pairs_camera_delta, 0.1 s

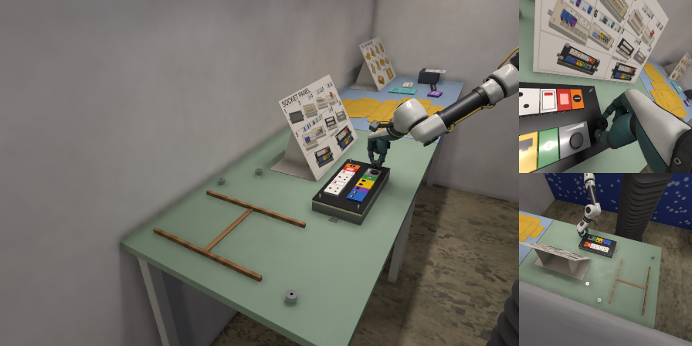R 392 -41 1138, 4 87 48, -29 -45 84, 14, tips 16 26 125, 15 66 126, 7 44 70, -10 40 63, -21 40 57. Base. Camera 599, -4 -87 -48

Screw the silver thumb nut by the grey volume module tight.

position x=+0 y=+0 z=+0 rotation rx=+0.0 ry=+0.1 rz=+0.0 grip=+3 thumb thumb_x=-9 thumb_y=-1 thumb_z=+0 index index_x=+7 index_y=+1 index_z=+0 middle middle_x=+0 middle_y=+0 middle_z=+0 ring ring_x=+0 ring_y=+0 ring_z=-1 little little_x=+0 little_y=+0 little_z=+0 | base forward=+0 left=+0 turn_left=+0.0
